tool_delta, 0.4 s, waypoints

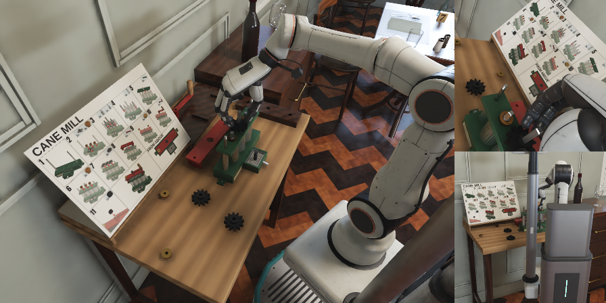R 41 620 727, -1 100 -3, -98 -2 -19, 32, tips 22 43 174, 33 97 177, 9 94 176, -14 59 83, -30 58 75. Camera 792, 0 73 69, 100 0 0

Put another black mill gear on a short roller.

R504503483500500499535t500480502i501513501m500516502r500498509l500498507
